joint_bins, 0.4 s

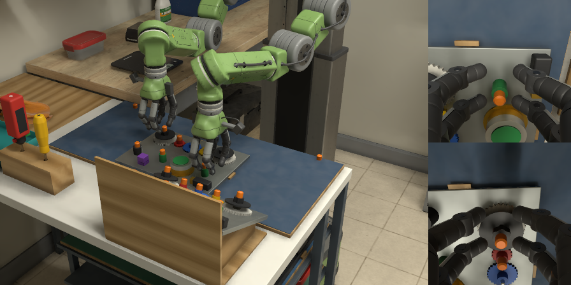R joints -14 8 30 75 121 147 -52, 519 -89 70, 0 0 -100, -99 -11 0, 26, tips 18 -21 146, 18 21 147, -18 21 146, -18 -21 146. L joints -5 14 37 52 133 129 -35, 583 150 63, 1 0 -100, 99 11 1, 26, tips 19 21 147, 18 -21 147, -18 -21 146, -18 22 146. Torso joints 793. Base. Camera 1470 883 793, -67 -54 -50, -63 78 -1

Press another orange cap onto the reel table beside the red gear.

127 125 137 126 119 139 120 53 128 128 128 128 128 128 128 128 128 128 128 128 128 129 133 125 121 137 122 52 128 128 128 128 128 128 128 128 128 128 128 128 128 128 128 128
